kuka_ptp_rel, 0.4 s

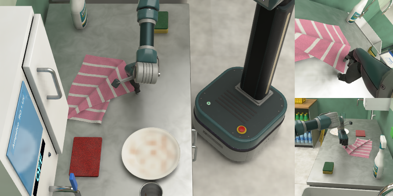R joints 92 8 -117 56 -88 104 -23, 606 -102 875, 0 0 -100, -36 -93 0, 28, tips 14 17 124, 15 76 125, 6 43 74, -10 40 66, -21 40 59. Torso joints 679. Camera 1262 746 2352, -37 -43 -83, -73 68 -3

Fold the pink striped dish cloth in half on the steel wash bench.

PTP_REL {A1 -0.17, A2 -0.15, A3 -0.05, A4 -0.47, A5 -0.07, A6 -0.08, A7 -0.28}
GRIP(20.3)
SET_thumb({thumb_x -0.1, thumb_y 5.0, thumb_z 0.0})
SET_index({index_x 0.0, index_y -5.0, index_z -0.1})
